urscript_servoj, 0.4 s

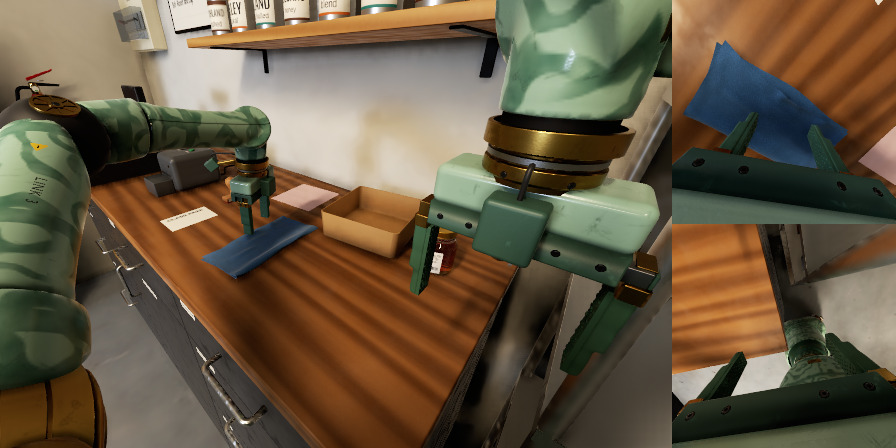R joints 141 -1 -91 84 -90 112 -131, 404 80 1090, 0 0 -100, 0 -100 0, 110. L joints -23 118 21 71 142 -96 -39, 504 589 953, -1 9 -100, 88 47 3, 70. Torso joints 209. Camera 192 61 1269, 65 58 -49, 67 -75 0
servoj([2.4571, -0.0242, -1.5908, 1.4645, -1.5696, 1.9562, -2.2842]) # right
rq_move(0) # right
servoj([-0.3978, 2.0660, 0.3723, 1.2470, 2.4733, -1.6789, -0.6796]) # left
rq_move(93) # left
set_torso([0.209])

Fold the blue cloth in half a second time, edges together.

servoj([2.4533, -0.0246, -1.5929, 1.4651, -1.5710, 1.9532, -2.2830]) # right
servoj([0.0998, 1.8210, 0.1634, 1.6186, 2.3075, -1.9703, -0.6151]) # left
rq_move(163) # left
set_torso([0.211])
